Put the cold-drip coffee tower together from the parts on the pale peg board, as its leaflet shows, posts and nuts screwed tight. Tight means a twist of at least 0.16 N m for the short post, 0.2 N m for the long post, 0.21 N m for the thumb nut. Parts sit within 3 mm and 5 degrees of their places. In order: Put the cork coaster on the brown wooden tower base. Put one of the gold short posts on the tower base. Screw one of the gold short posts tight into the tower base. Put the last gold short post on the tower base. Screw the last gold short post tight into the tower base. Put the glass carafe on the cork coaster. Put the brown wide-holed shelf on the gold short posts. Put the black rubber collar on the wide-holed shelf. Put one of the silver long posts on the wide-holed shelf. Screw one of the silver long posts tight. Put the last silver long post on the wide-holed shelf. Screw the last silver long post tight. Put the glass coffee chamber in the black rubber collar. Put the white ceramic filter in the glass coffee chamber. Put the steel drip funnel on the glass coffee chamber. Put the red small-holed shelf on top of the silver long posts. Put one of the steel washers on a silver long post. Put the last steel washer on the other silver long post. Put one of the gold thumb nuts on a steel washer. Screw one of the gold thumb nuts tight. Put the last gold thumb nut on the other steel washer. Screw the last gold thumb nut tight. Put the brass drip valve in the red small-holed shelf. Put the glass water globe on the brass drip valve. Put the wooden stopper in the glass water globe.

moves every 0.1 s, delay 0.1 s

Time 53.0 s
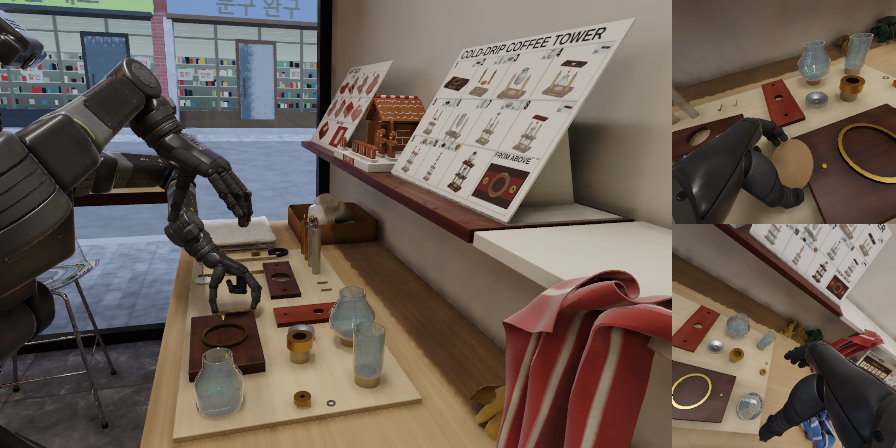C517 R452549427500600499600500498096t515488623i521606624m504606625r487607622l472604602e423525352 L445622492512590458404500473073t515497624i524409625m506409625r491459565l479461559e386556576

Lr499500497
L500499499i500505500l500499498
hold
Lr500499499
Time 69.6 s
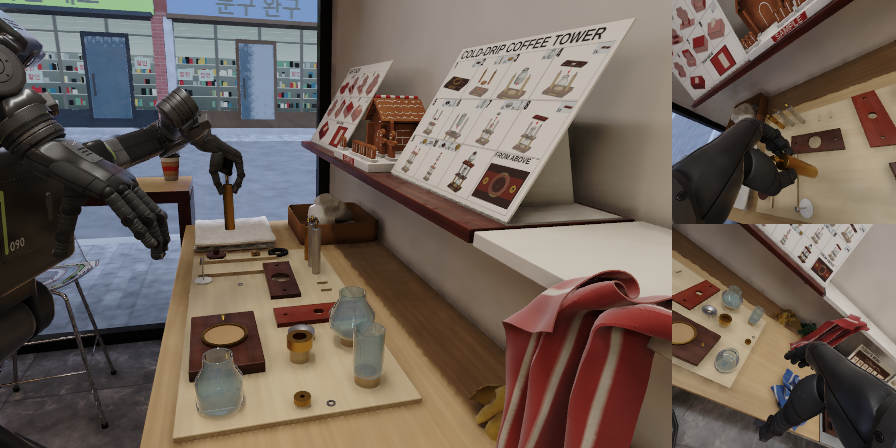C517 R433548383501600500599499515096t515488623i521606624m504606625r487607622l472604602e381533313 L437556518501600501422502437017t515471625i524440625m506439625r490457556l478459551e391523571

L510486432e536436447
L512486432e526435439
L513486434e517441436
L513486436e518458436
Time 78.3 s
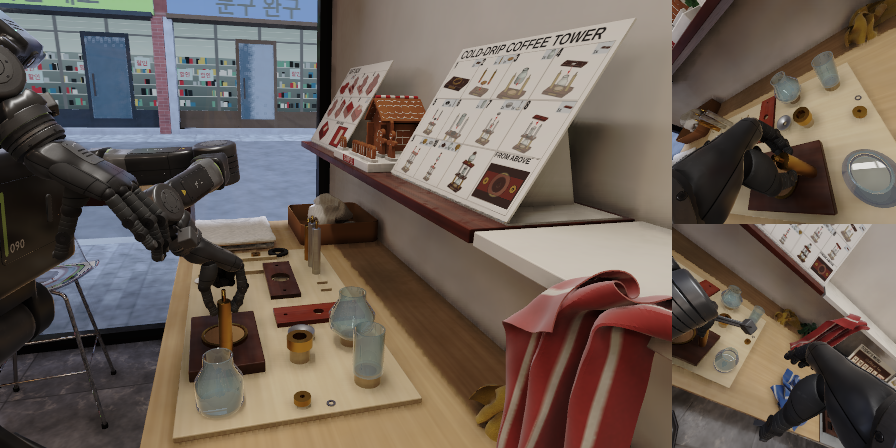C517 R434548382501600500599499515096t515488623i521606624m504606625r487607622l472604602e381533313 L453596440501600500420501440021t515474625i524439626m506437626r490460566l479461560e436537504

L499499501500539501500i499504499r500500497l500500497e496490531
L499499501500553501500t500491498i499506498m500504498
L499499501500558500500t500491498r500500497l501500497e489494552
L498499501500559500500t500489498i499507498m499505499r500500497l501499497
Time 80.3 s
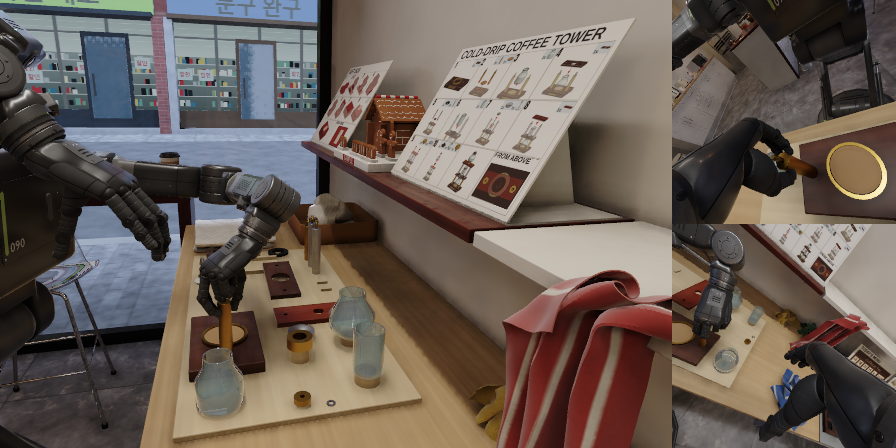C517 R434548382501600500599499515096t515488623i521606624m504606625r487607622l472604602e381533313 L453596440499600499585501552018t514472624i524439626m507439625r490457556l478458551e435552513

hold
hold
L499499502500492499500t502490497i499505498m499504498
L499499502500481499500t501496499i499502499m500502499
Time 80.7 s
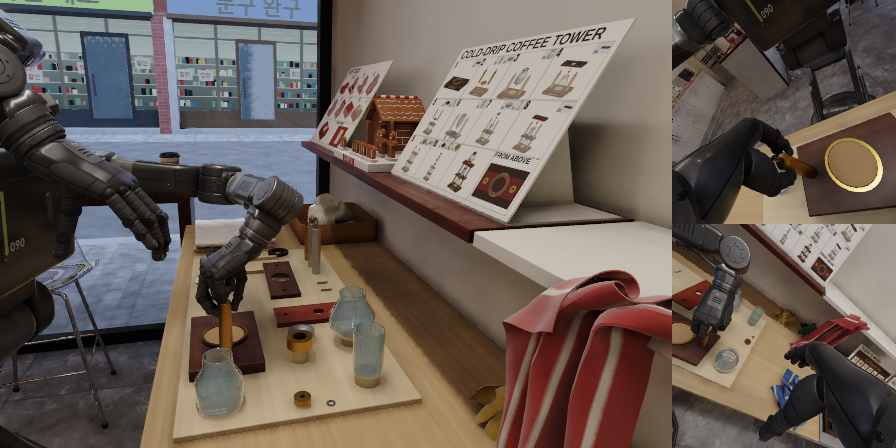C517 R434548382501600500599499515096t515488623i521606624m504606625r487607622l472604602e381533313 L452596440499600499587501549018t514472624i524439626m507439625r490457556l478458551e435552514

L499499502501464499500t500501500i500499500m500499500e493500534
L499499502501449500500i500499500
L500499502500445500500t501502500i500498500m500498500e486494546
L501499501499447499500t501502500i500497500m500499500e486484539
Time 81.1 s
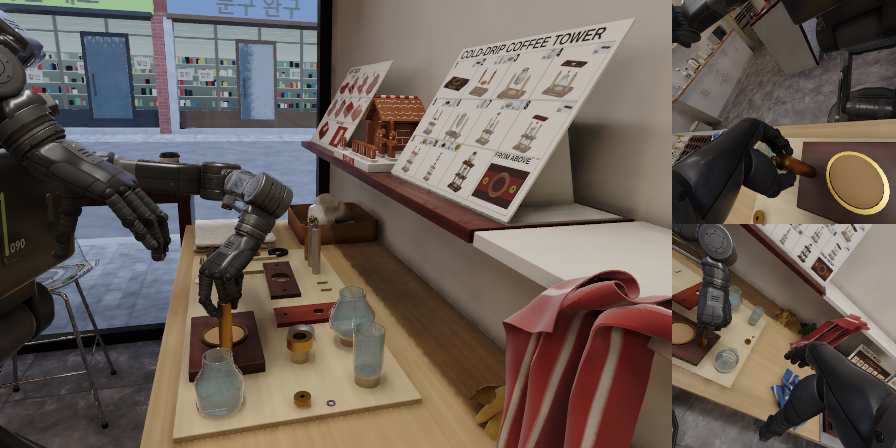C517 R433548383501600500599499515096t515488623i521606624m504606625r487607622l472604602e381533313 L452596440500600501548500588021t514474624i524438626m507436626r490457556l478458551e431552529

L501499500499452499500t501505500i500494500m500495499r500501501l500500501
L500498500498456499500t501502500i500493500m500494499r500502504l500501504e491478521
L499498501498459499500i500495500l501503504
L498498501499460500500t500499500i500498500m500499500r500502506l500501504e497494506
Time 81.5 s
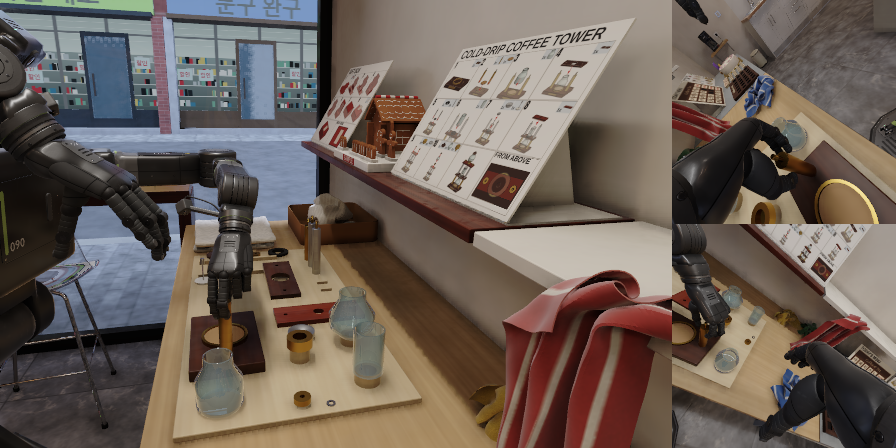C517 R434548382501600500599499515096t515488623i521606624m504606625r487607622l472604602e381533313 L453596440500600500482500598031t515477624i524431626m507430625r490458558l478459553e427543538

L498499501499459500500t500499500r500500504l500500502e500518499
L499499500500458499500r500500504l500500502e503536490
L500499501500452499500r500500502e507542477
L500499501500445500500t500498500i500502500m500501500r500501503l501501504
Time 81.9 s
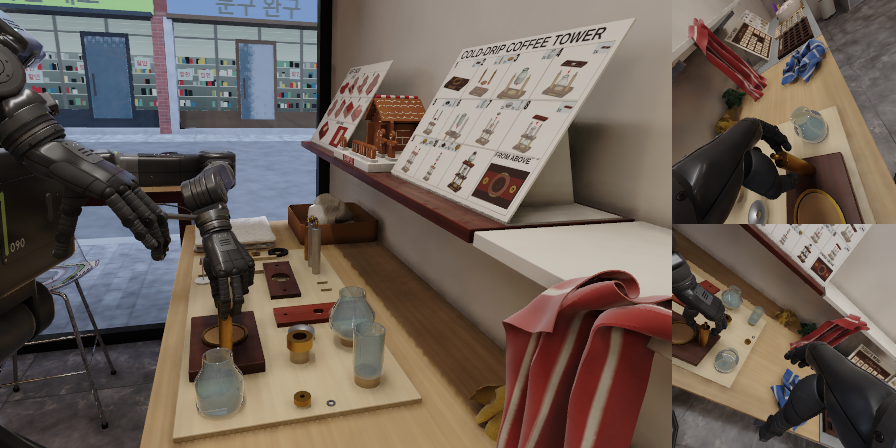C517 R434548383501600500599499515096t515488623i521606624m504606625r487607622l472604602e381533313 L453596440501600500429500570031t515476624i524430626m507430625r490459564l478460556e429555534

L500499500500441500500t500495500i500506500m500505500
L500497500500440500500e516495447
L498499500501441500500t500496500i499506500m500505500e515472447
L499498501501442500500t500501500i499506500m500505500e512454447
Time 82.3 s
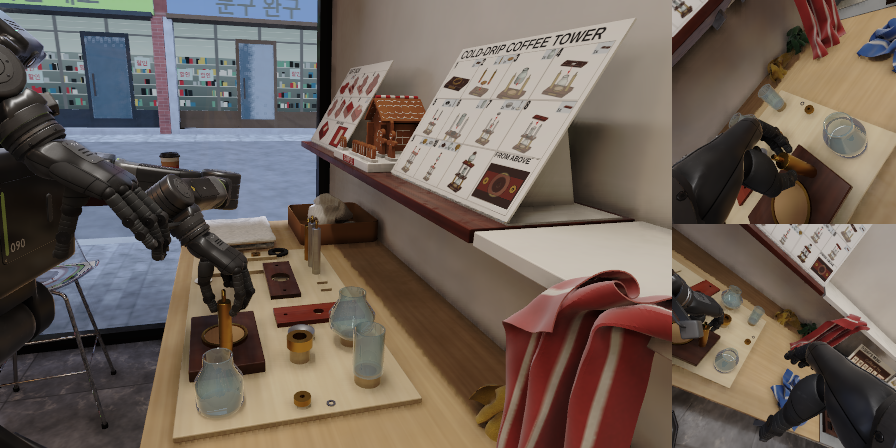C517 R434548382501600500599499515096t515488623i521606624m504606625r487607622l472604602e381533313 L453596440500600499400500492023t515473625i524436626m507435625r490460566l479461560e435553515

L499498502502454500500t500501500i500506500m500505500e507459458
L499498503502470500500t501496499i500501499m500501499l500500499e502475472
L498499503501491500500t501491498i499503498m499502498r500500498l500500498e500481490
L498498502500509500500t501490498r500500497l501500497e499478504
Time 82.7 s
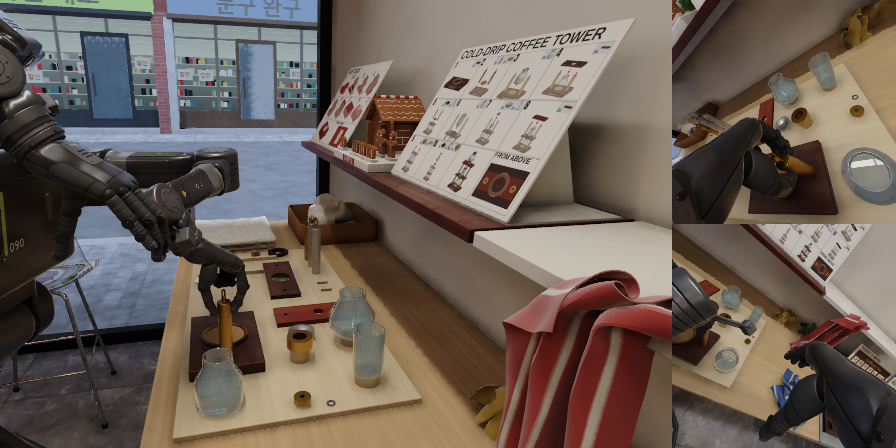C517 R434548382501600500599499515096t515488623i521606624m504606625r487607622l472604602e381533313 L453596440500600501420501439020t515473624i524438626m507437625r490460566l479461559e436540503

L499498502500530500500i499505499m500503499r500500497e497475521
Re498498500 L500499501500548501500t500491498i499506498r500500497l501499497
L499499501500558501500t499490497m500503499r500500497e491496551
L498499501500560500500t499489497i499507498m500503499r500500497l500500498
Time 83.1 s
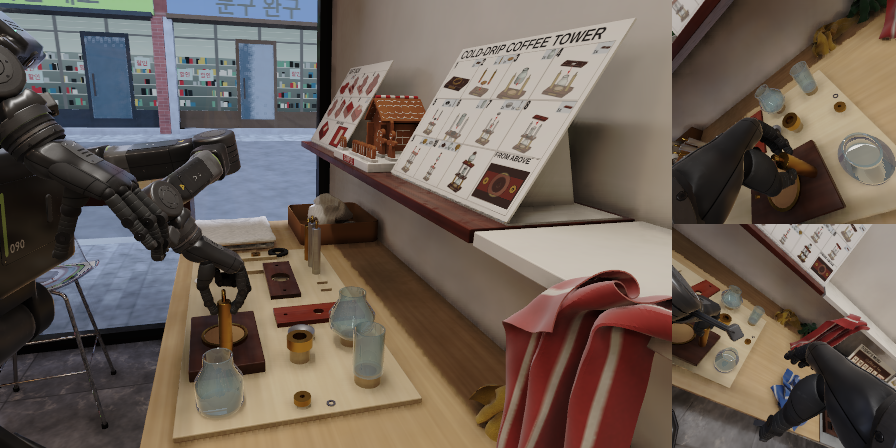C517 R434548382501600500599499515096t515488623i521606624m504606625r487607622l472604602e381533313 L453596440500600501401500485019t516472624i524438625m506438625r490460562l479460556e434533517

L499499501499558499500r500500497l500500498
L499499501499555500500m500504499l500500498e485503542
L499499501499550500500r500499497l500499498
L499499501499543499500
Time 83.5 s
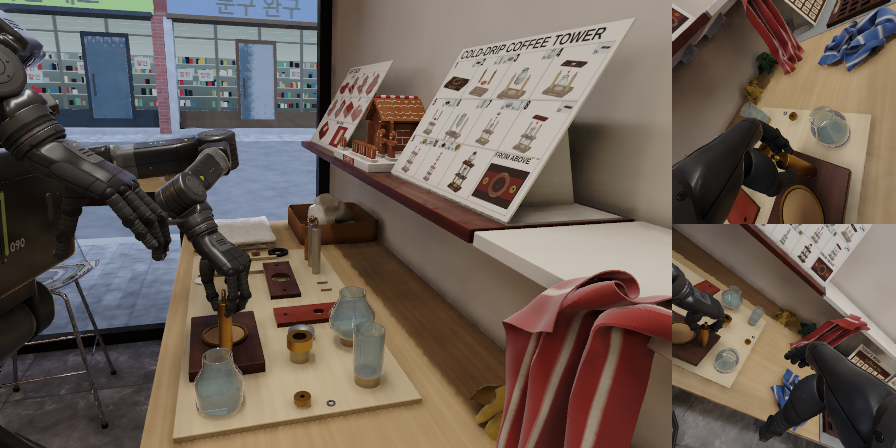C517 R434548383501600500599499515096t515488623i521606624m504606625r487607622l472604602e381533313 L453596440500600501421499562018t515471624i524438625m506438625r490460559l479460553e429534535

L499499501499539499500
L499499502499538500500r500499499l500499499
L499499501499538500500
L499498501499537500500e503527498
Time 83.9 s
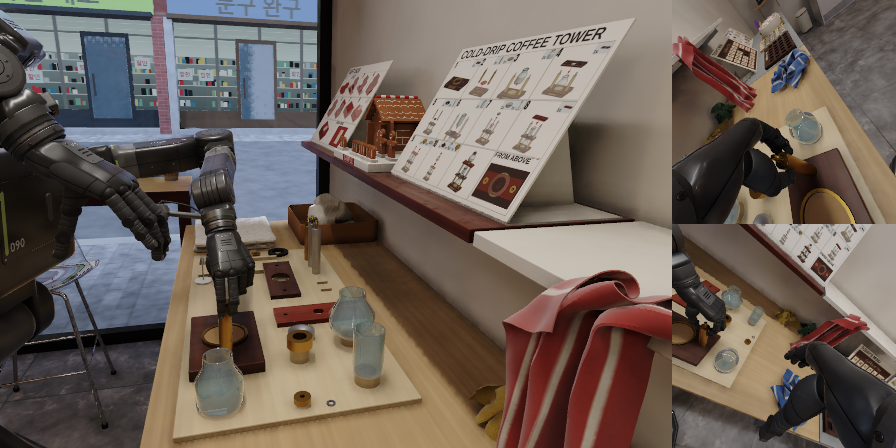C517 R434548382501600500599499515096t515488623i521606624m504606625r487607622l472604602e381533313 L453596440500600500467500595018t515471624i524438626m506437625r490459557l478459552e427537538

L499498501500539500500r499499499e506542490
L499499501500545500500
L499499501500550500500
L499499501500555500500
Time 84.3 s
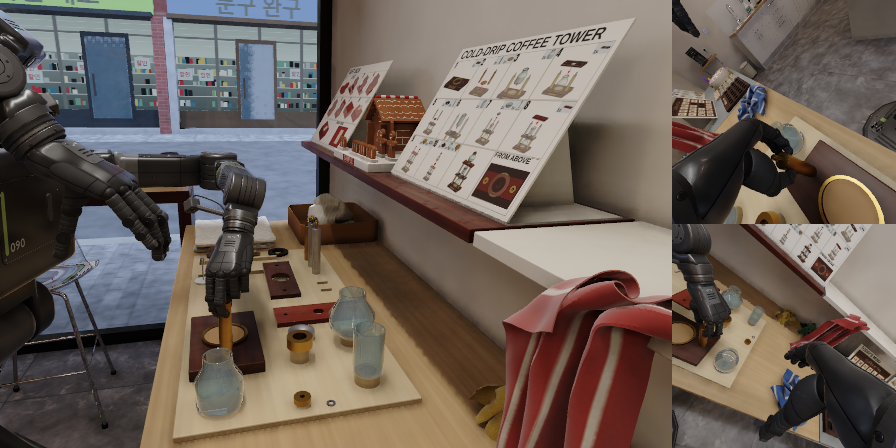C517 R434548383501600500599499515096t515488623i521606624m504606625r487607622l472604602e381533313 L453596440500600500528500596018t514471624i524438626m506437625r490458556l478459551e431551530

L499499501500556500500
L498499501499544500500
L498499501500529500500
L498499501501514499500
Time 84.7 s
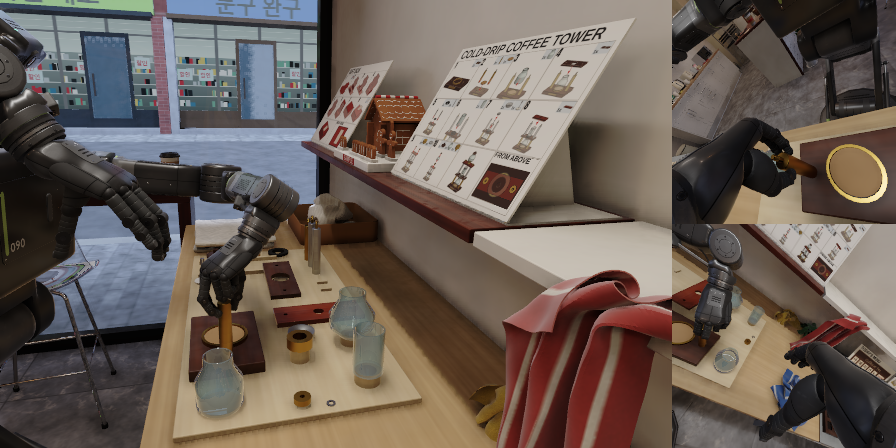C517 R434548382501600500599499515096t515488623i521606624m504606625r487607622l472604602e381533313 L452596440499600499583501555018t514471624i524439625m506438625r490458556l478459551e435553514

L499499501501505499500
hold
hold
L499498501500492500500t500491498i499504499m500502499r500499500
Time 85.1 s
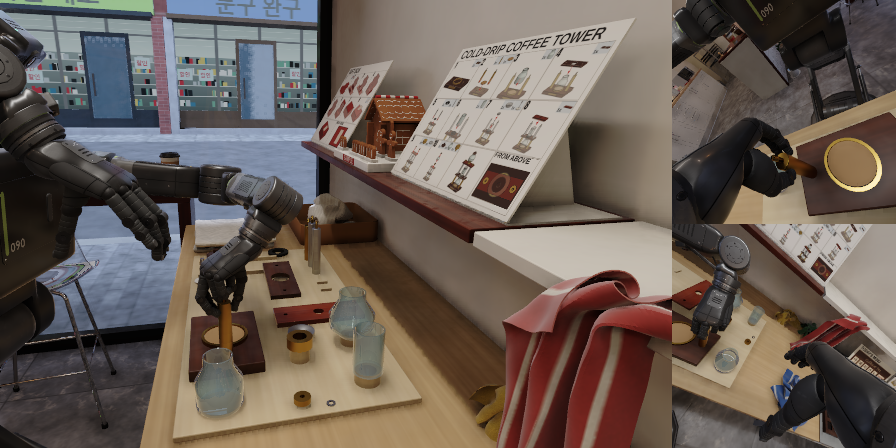C517 R433548383501600500599499515096t515488623i521606624m504606625r487607622l472604602e381533313 L452596440500600499588501548018t514472624i524439625m506438625r490458556l478459551e435553513

L499498501500482500500t500497499i500502499m500501499e497498517
L499499501500465499500t501500500i500499500m500499500r500501500
L499499501500450499500t501501500i500499500m500499500r500501500
L500499502499446500500t501502500i500498500m500498500e486494545
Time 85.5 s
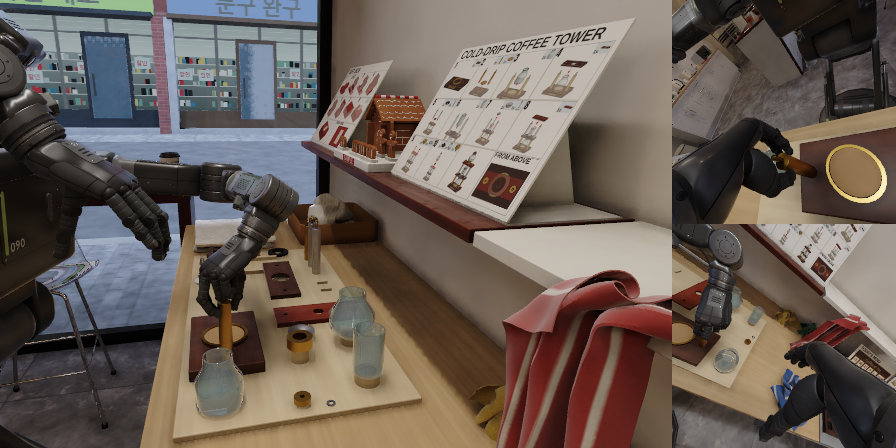C517 R434548382501600500599499515096t515488623i521606624m504606625r487607622l472604602e381533313 L452596440500600500564499577020t513473624i524438625m506437625r490458556l478459551e432552525

L500498501499449500500t501502500i500498500m500498500e487483537
L500498501499453499500t500504500i500494500m500495500r500500501l500500501
L499499500499457499500t501502500i499494500r500500503e491478521
L499500501499460500500r500501503l501502505
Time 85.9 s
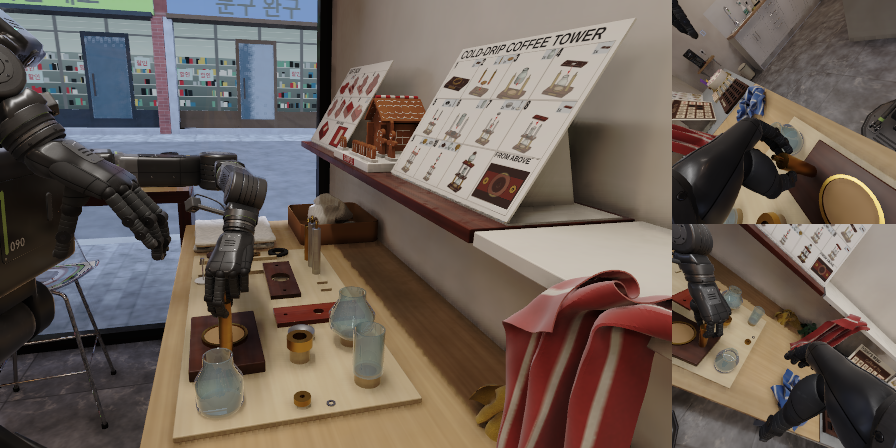C517 R433548383501600500599499515096t515488623i521606624m504606625r487607622l472604602e381533313 L453596440501600500496500600028t514476624i524433625m506433625r490458557l478459552e428545537

L499499501500460500500r500501507l500501504e498494505
L499499501500459500500r500501505l500501502e501518498
L499499500499457500500r500500504l500500502e503537490
L500499501500451500500r500500502e507542478
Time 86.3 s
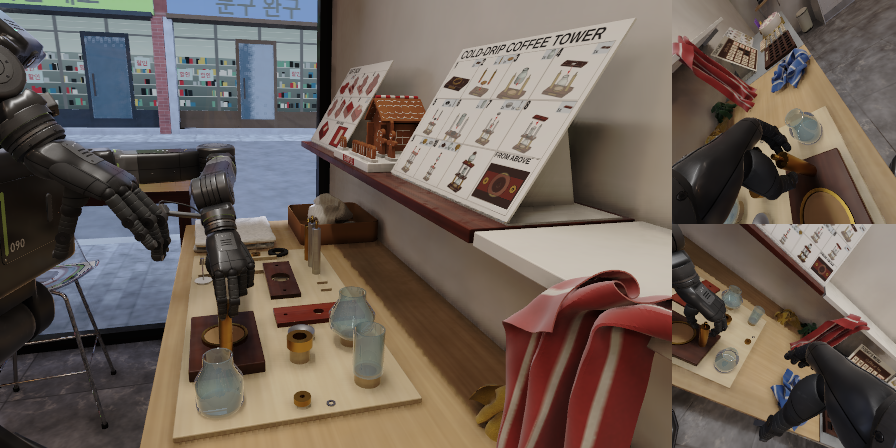C517 R433548382501600500599499515096t515488623i521606624m504606625r487607622l472604602e381533313 L453596440500600500441500581031t515476624i523430625m506431625r490460564l478460556e428550537

L500499501500445500500t500499500i500502500m500502500r500500502l501501504
L500499501500442499500t500496500i500505500m500505500
L500498500501440499500t500496500i500505500e516501447
L499500500501440501500t500496500i500505500m500505500e515480444
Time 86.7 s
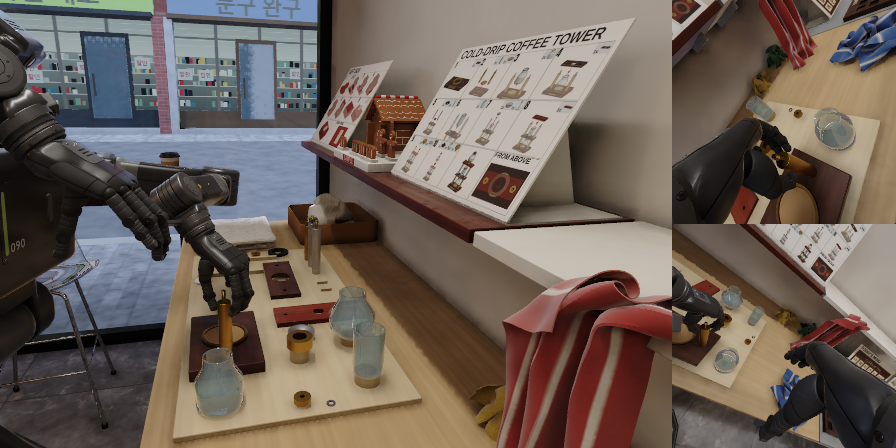C517 R434548383501600500599499515096t515488623i521606624m504606625r487607622l472604602e381533313 L453596440500600499401501515025t515474624i523433626m506434625r490460566l479461560e433557520

L499499501501441501500t500496500i500505500m500505500e512460446
L499498503502454500500t500496500i500505500m500501500e507462459
L499499503502470500500t501500500i500501500m500501500e503475472
L499499502501490500500t501495499i500502499m500503499l500500499e501481489
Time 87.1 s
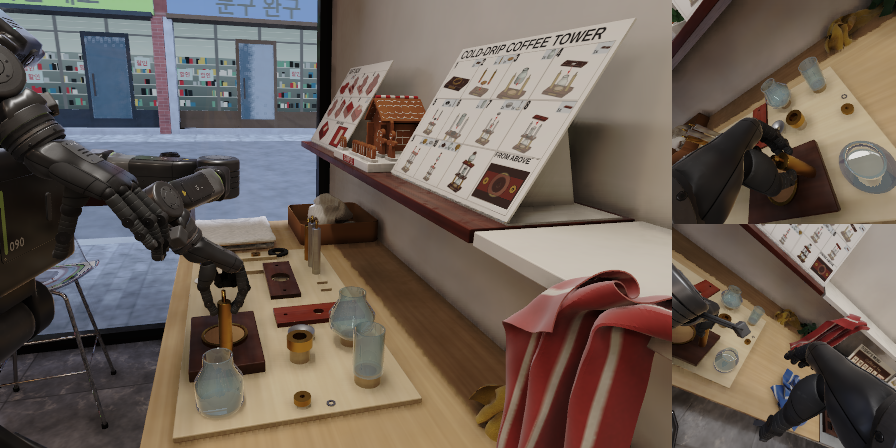C517 R434548382501600500599499515096t515488623i521606624m504606625r487607622l472604602e381533313 L453596440501600500417500444020t514472625i524438626m506436626r490460566l479461560e436544504

L499499502501509500500t501491498i499504498m500505498r500500497l501500497
L499499501500530500500e498488523
L499499501500548501500t500490498i499505499m500505499r500500497l501500497
L499498501500557500500t500489497m500505498r500500497l501500497e491492550
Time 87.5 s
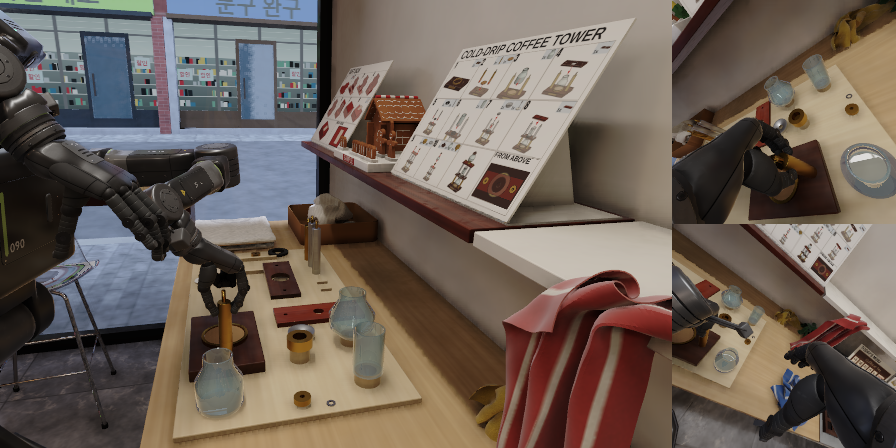C517 R434548382501600500599499515096t515488623i521606624m504606625r487607622l472604602e381533313 L453596440500600500406500465019t516472625i523438625m506438625r490460563l479461557e436538512

L500498501500560500500t500488497i500506499
L499499501500557500500m499506498r500500497l500500498e485499548
L499498501500553500500i499506498r500499497l500500498
L499498501499549500500l500499498
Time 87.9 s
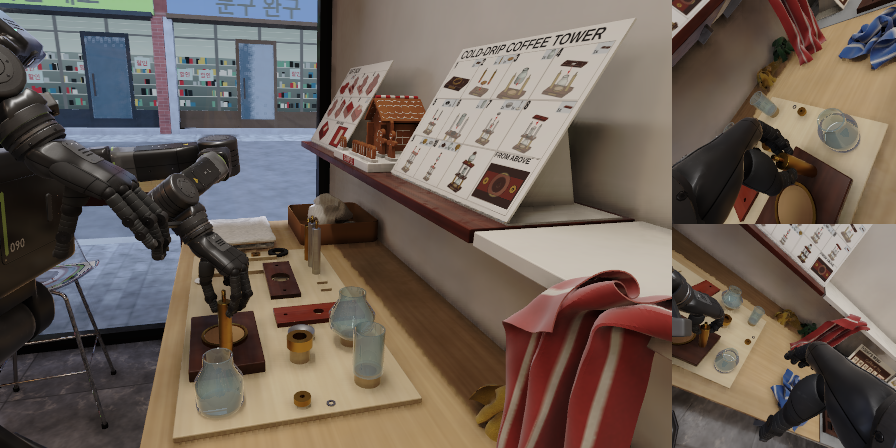C517 R434548383501600500599499515096t515488623i521606624m504606625r487607622l472604602e381533313 L453596440500600501412500547018t516471625i524438626m506438626r490460560l479461554e430537532

L499499501499544500500r500499498l500499498
L499499502499541500500e493499515
L499499502499539500500t499488497r500499498l500499499
L499498501499538500500
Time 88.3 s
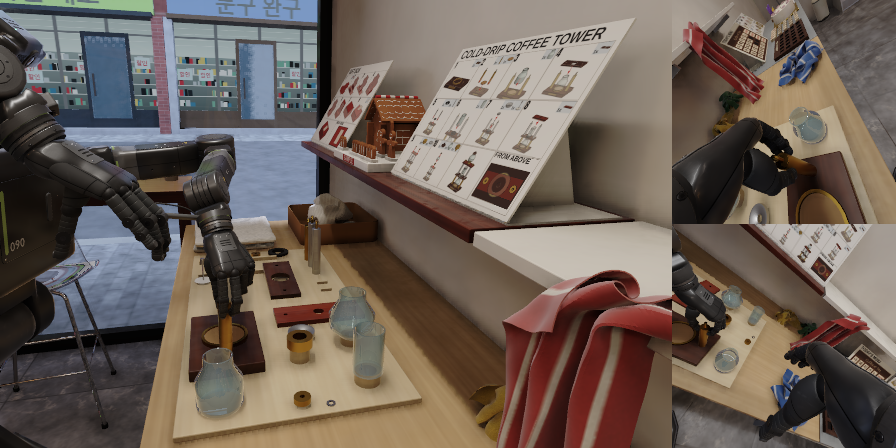C517 R434548382501600500599499515096t515488623i521606624m504606625r487607622l472604602e381533313 L453596440500600501456499590018t516471624i524438626m506438626r490459558l479460552e427538538

L499498501499538500500e503526496
L499498501499540500500t498489497i499507498r499499499l500499499e506543488
L499499501500546500500e509545475
L499499501500553501500
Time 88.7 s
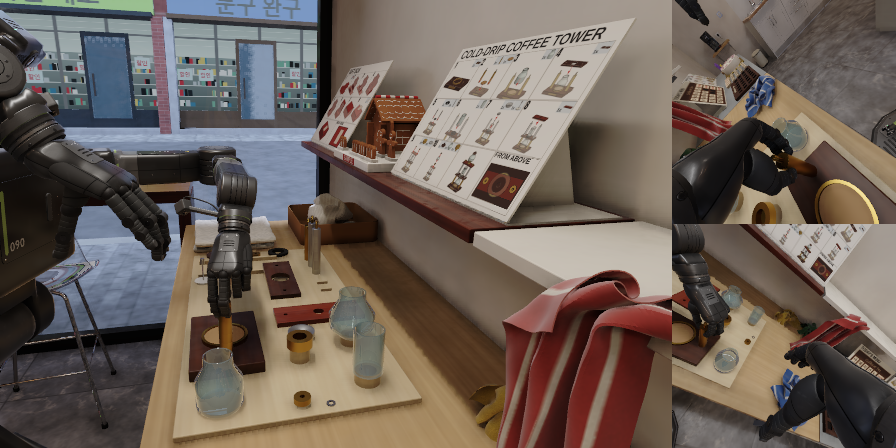C517 R434548383501600500599499515096t515488623i521606624m504606625r487607622l472604602e381533313 L453596440501600500513500599018t516471625i524438626m506438626r490458556l478459551e430552533

L499499501500557500500
L499499501500555500500
L499498501500540500500e510492463
L499498501500526500500
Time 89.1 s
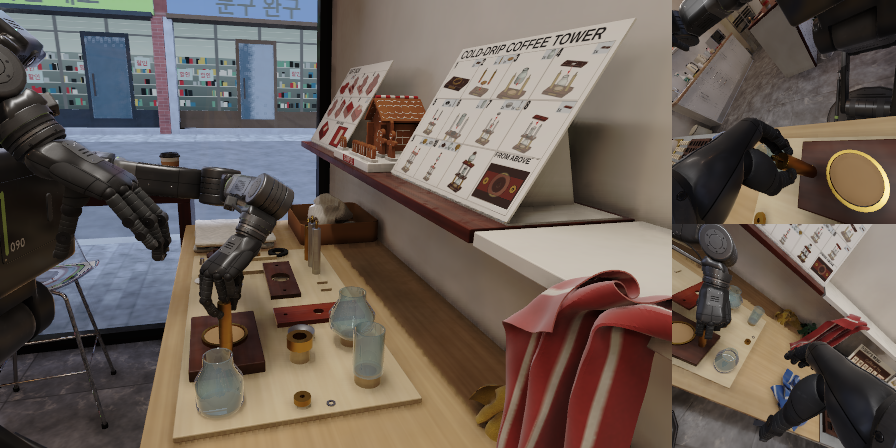C517 R434548382501600500599499515096t515488623i521606624m504606625r487607622l472604602e381533313 L452596440500600499579501562018t515471625i524439625m506438626r490458556l478458551e434554516

L499498501500512500500
hold
hold
hold
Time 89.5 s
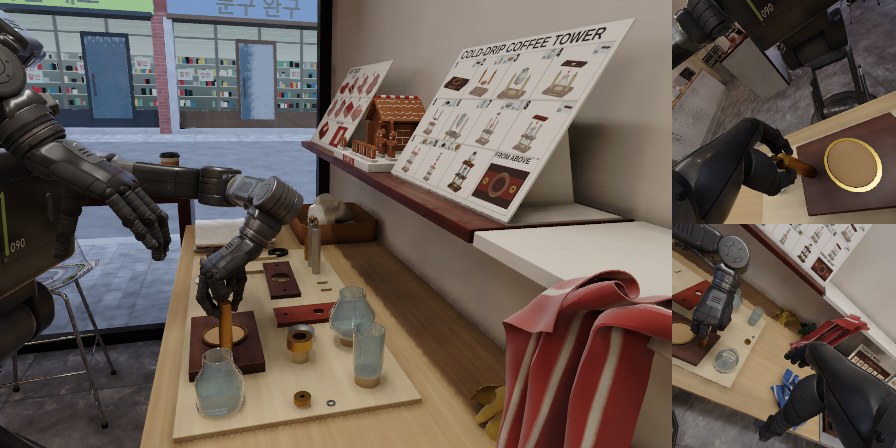C517 R434548383501600500599499515096t515488623i521606624m504606625r487607622l472604602e381533313 L452596440499600499587501549018t515471625i524439625m506438626r490458556l478458551e435554513

L499498500501492499500t499491498i499504499m501504498
L499498500500482499500t500498500i500501500m500501500
L499499501500465500500t500501500i500499500m500499500e493500532
L500499501500451500500i500498500m499499500
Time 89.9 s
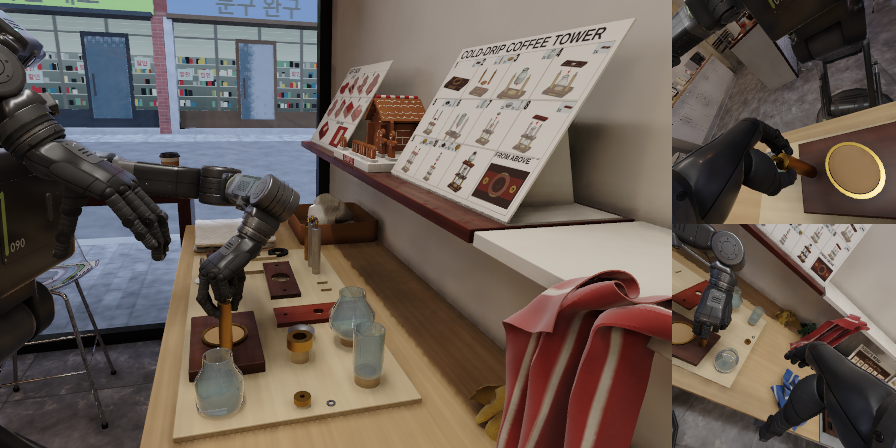C517 R434548382501600500599499515096t515488623i521606624m504606625r487607622l472604602e381533313 L452596440500600500571500570020t514473625i524438626m506437626r490458556l478458551e434554520

L500499501500445500500t501501500i500498500m500498500
L499499501499446500500t501502500i500498500m500498500e486485540
L499499501499452499500t501505500i500494500m500494500r500501502l500501501
L499499501499456499500t500503500r500501504l500501504
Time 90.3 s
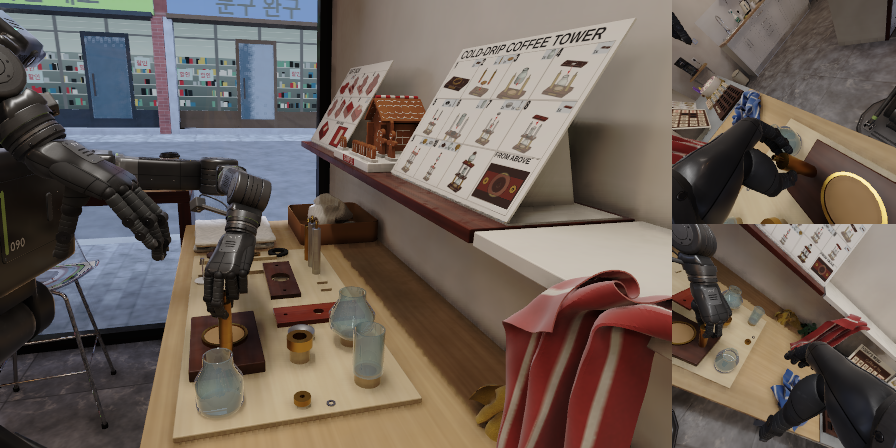C517 R434548383501600500599499515096t515488623i521606624m504606625r487607622l472604602e381533313 L453596440501600500502500600026t515475625i524434626m506434626r490458556l478459551e428548536

L498500501499459500500t500501499m500497499l500501503
L499499501499458500500r500501506l501501505e497506506
L500499501500457500500t500499500e501529495
L500499501500454500500m501500500r500501505l500500503e503543484
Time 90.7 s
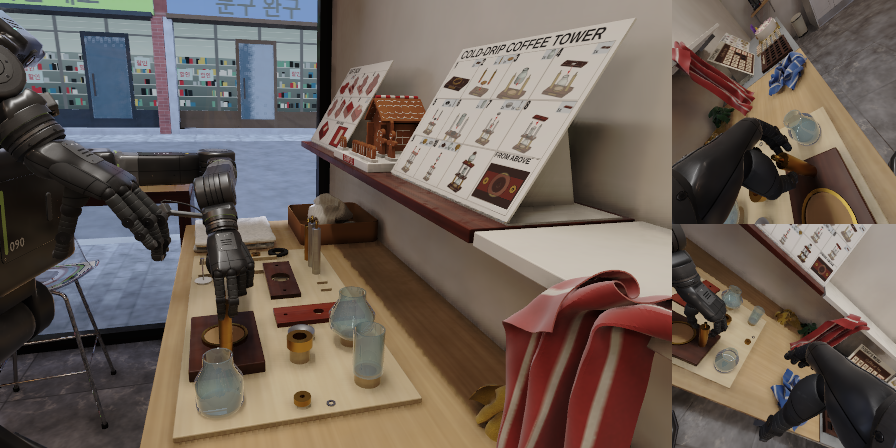C517 R433548382501600500599499515096t515488623i521606624m504606625r487607622l472604602e381533313 L453596440500600500445500583030t515476624i524431626m506431625r490460563l478460556e427551538

L500499501500448500500r500500502l500500502e508534473
L500499501500443500500t500497500i500505500m500503500r500500502l501501502
L500500501501442500500t500494500i500507500m500505500l501501502
L499499501501441500500i500507500m500505500e517487448
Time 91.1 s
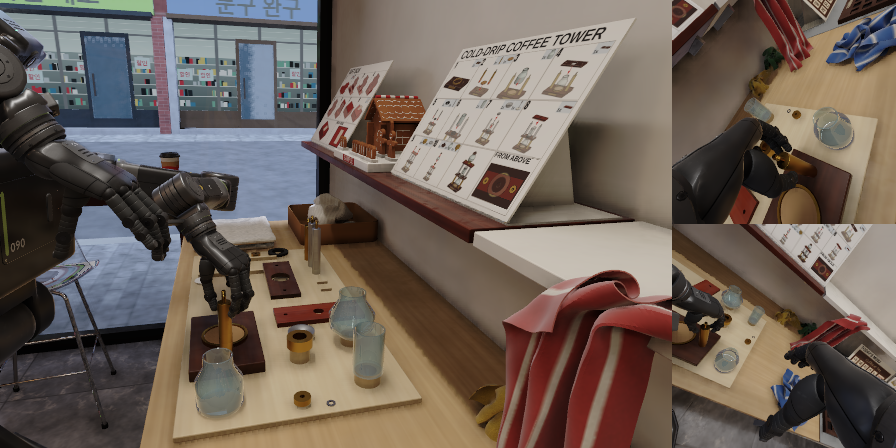C517 R433548383501600500599499515096t515488623i521606624m504606625r487607622l472604602e381533313 L453596440500600499402500519024t515473625i524435626m506434625r490460566l479461559e432561524

L498500501501440500500t500499500i500507500m500505500e516465447
L499499502502444500500i500503500m500505500e512455451
L499499503502458500500t501497499i499503499m500501500e506466463
L498499502501476500500t501491498i499504498m500502498r500500499l500500499e502478478
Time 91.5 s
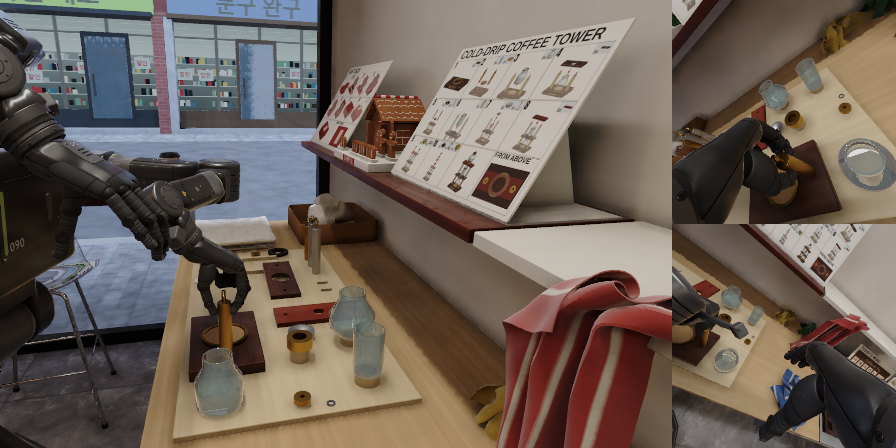C517 R434548382501600500599499515096t515488623i521606624m504606625r487607622l472604602e381533313 L453597440500600500416500445020t515473625i524439626m506437626r490460566l479461560e436546505

L498498502501497500500t501487497i499506498m500503498r500500497l500500497e500481495
L499498502501515500500t502486497i499507498m500505498l501500497e499475508
L499499501500536500500r500500497l501499497e497476527
L499499501500551501500t501487497r500500497l501499497
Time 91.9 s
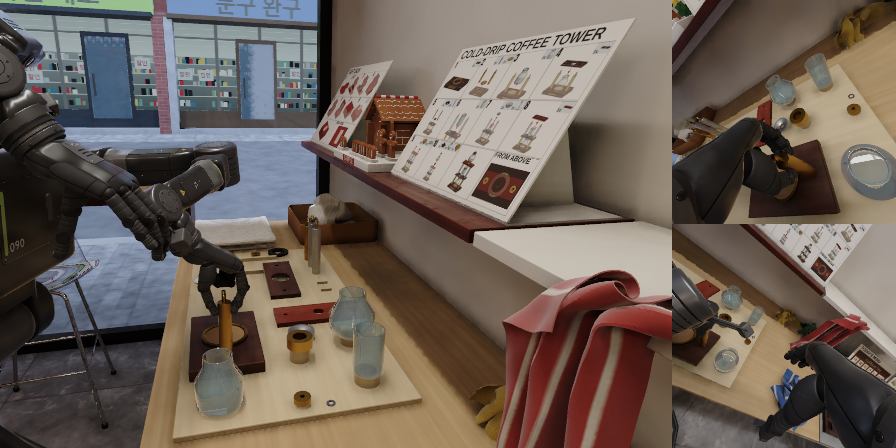C517 R433548382501600500599499515096t515488623i521606624m504606625r487607622l472604602e381533313 L453597440501600501408501462018t515471625i525439626m507438625r490460563l479461556e436537508

L500499501500558501500
L500499501500559500500r500500497l500500498
L499499501499557499500
L499499500499554500500t500488496r500499497l500500498e485502539
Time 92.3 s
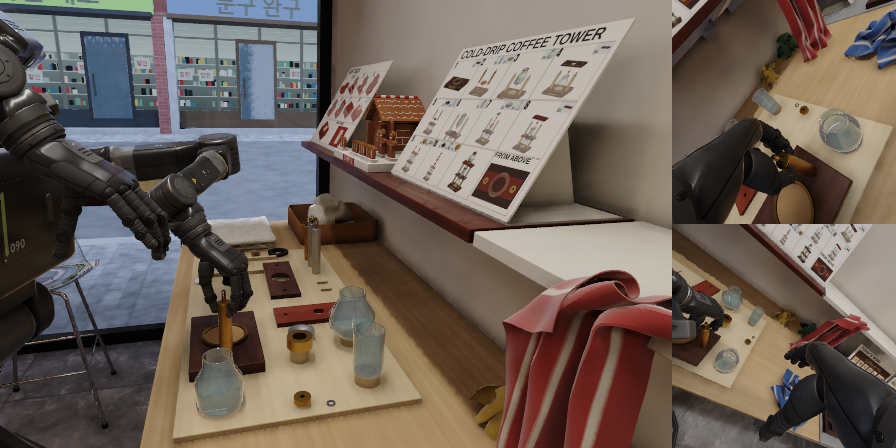C517 R433548383501600500599499515096t515488623i521606624m504606625r487607622l472604602e381533313 L453597440500600501410500543018t516471625i525438626m507438625r490460560l479460554e431537530

L499499500499548500500
L499499500499542499500
L499499501499539500500r500499498l500499499
L499499501499538500500
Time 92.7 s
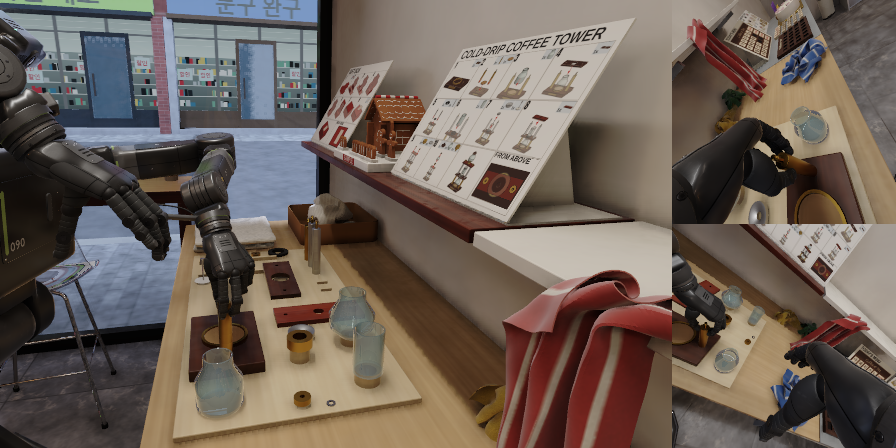C517 R434548383501600500599499515096t515488623i521606624m504606625r487607622l472604602e381533313 L453597440500600501453500588018t515471624i525439626m507437625r490459557l479460552e427537538

L499499501499538500500
L499499501500537500500t501488497r500498499l500499499e504527494
L499499500500540500500e507543484
L499499501500548500500e509544473
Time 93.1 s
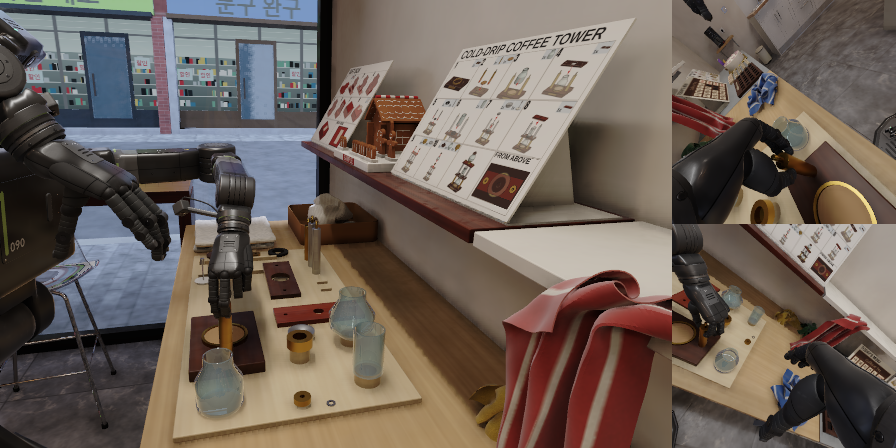C517 R433548383501600500599499515096t515488623i521606624m504606625r487607622l472604602e381533313 L453597440500600500508500600018t515471624i525439626m507438625r490457556l478458551e429549535

L498499501500553500500
L498499501500557500500
L498499501500552500500e513497455
L498499501500538500500
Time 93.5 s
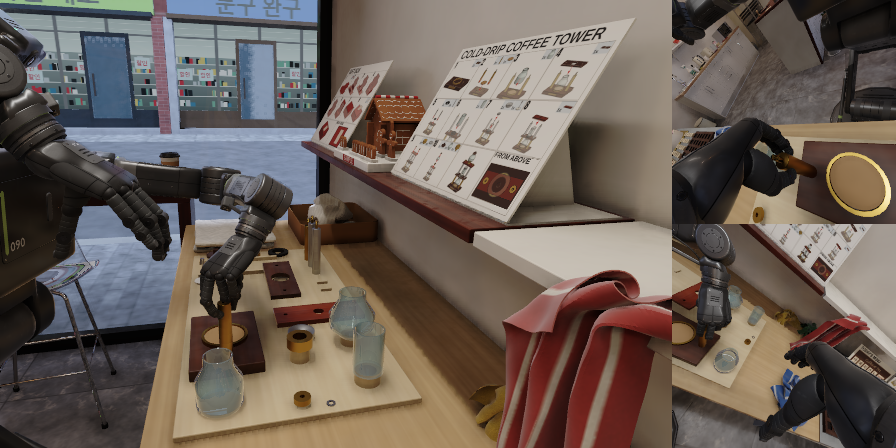C517 R434548382501600500599499515096t515488623i521606624m504606625r487607622l472604602e381533313 L453597440499600499576501565018t515471624i524439626m507438625r490457556l478458551e434555518

L499499501500522499500e505492479
L499499501500511499500
hold
hold
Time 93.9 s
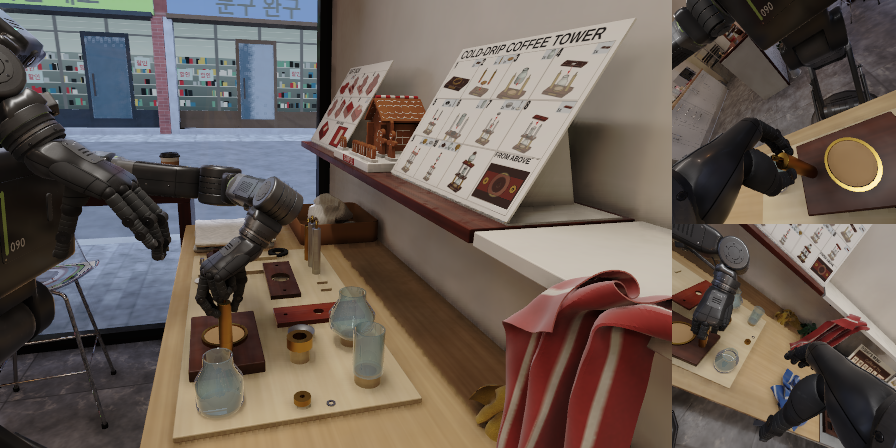C517 R433548383501600500599499515096t515488623i521606624m504606625r487607622l472604602e381533313 L453597440500600499588501548018t515471624i524439626m507438625r490457556l478458551e435553513

L499499501501492500500t500490497i499506498
L499499501501481500500t500496499i499502499m500501499
L499499501500464499500t501500500i500499500m500499500
L499499501500451499500t501501500i500498500m500499500e489498544
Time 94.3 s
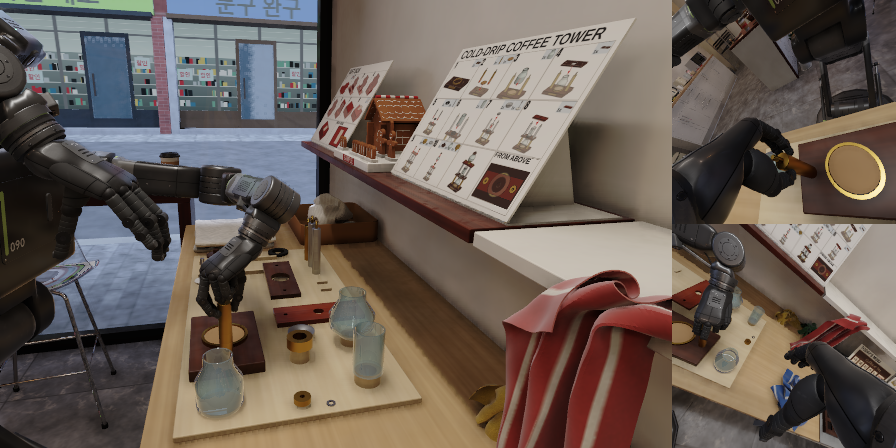C517 R434548382501600500599499515096t515488623i521606624m504606625r487607622l472604602e381533313 L452597440500600500570500571020t514472624i524439626m507437625r490457556l478458551e434554520

L499499502499447500500t501501500i500498500m500498500
L500498501499449500500t501502500i500498500m500498500e487485538
L500498501499452500500t500504500i500495500m500496500
L500498501499457499500t500503500i500493500m500496500r500501502l500501501
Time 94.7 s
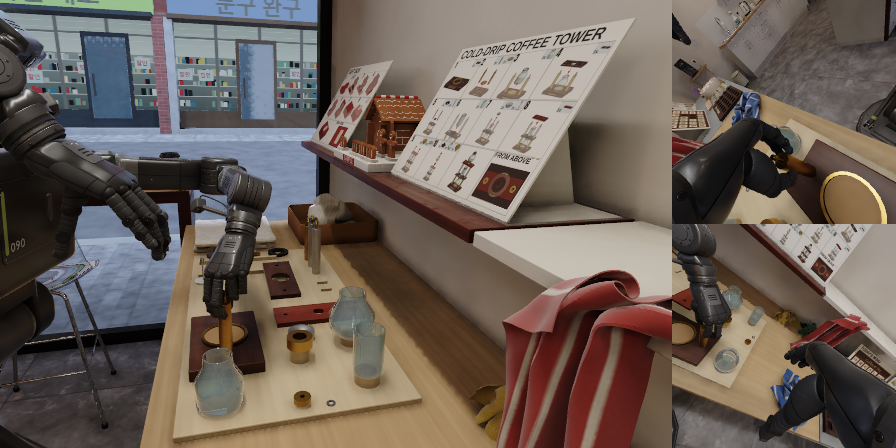C517 R433548383501600500599499515096t515488623i521606624m504606625r487607622l472604602e381533313 L453597440500600500503500600025t515475624i525435626m507434625r490457556l478458551e429549536

L499499500500459500500t500501500i499495500r500502506l501502505
L499499500500458500500r500502504l500501504e498502504
L499499501499458500500r500501506l501501506e499527498
L500499501499456500500r500501505e502542487
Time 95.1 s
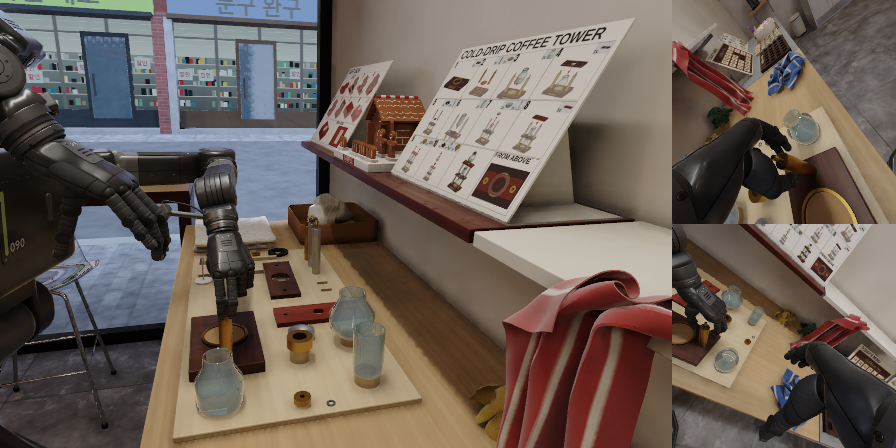C517 R434548382501600500599499515096t515488623i521606624m504606625r487607622l472604602e381533313 L453597440500600500446500584030t515476624i524430626m507431625r490459561l478460556e427550538

L500499501500449500500r500501505l501501504e507535474
L500500501501443500500t500497500i500504500m500503500
L500498501501441499500t500495500i500506500m500505500l500500501
L499499501501440500500t500495500i500506500e517491448
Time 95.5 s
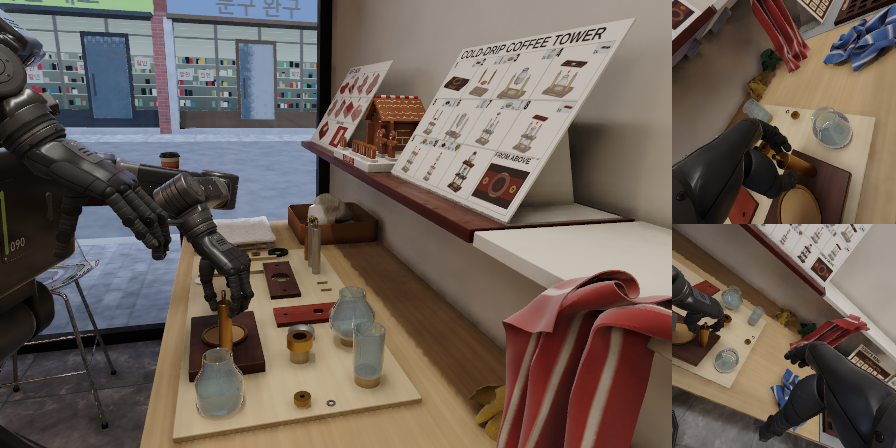C517 R434548383501600500599499515096t515488623i521606624m504606625r487607622l472604602e381533313 L453596440500600499402500521025t515473624i524434626m507434625r490460566l479461559e431560524

L498500501501441500500t500495500i500507500m500505500e517467447
L499499502502443500500t500500499i500507500m500505500e513454449
L499498503502457500500t500498499i500502499m500501499e506464461
L499498503501474500500t501493498i499503498m499502498r500500499l500500499e502477478
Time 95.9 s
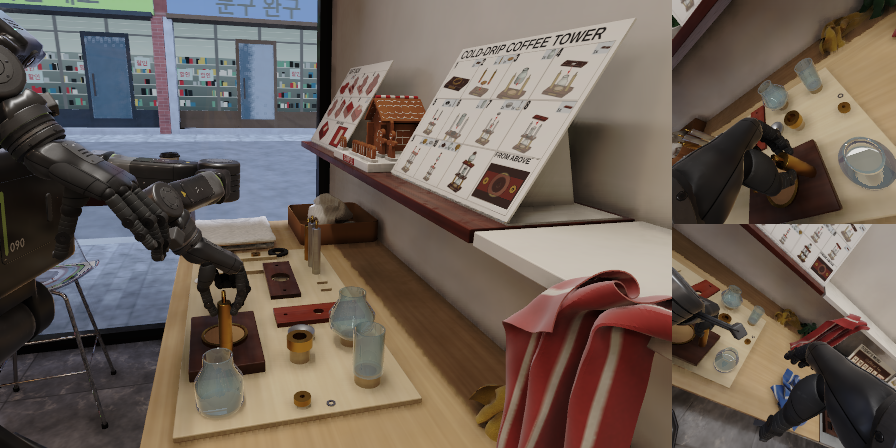C517 R434548382501600500599499515096t515488623i521606624m504606625r487607622l472604602e381533313 L453597440501600500415501447020t514473624i524439626m507437626r490460566l479461559e436546505

L498498503501494500500t502488498i499503498m499503498r500500497l500500497e500481492
L499498502501513500500t502491498m500502499l501500497e499476507
L500499502500534501500t502491498i499505499r500500497e497475526
L500499502500550501500t500490497i499506498m500502499r500500497l501499498
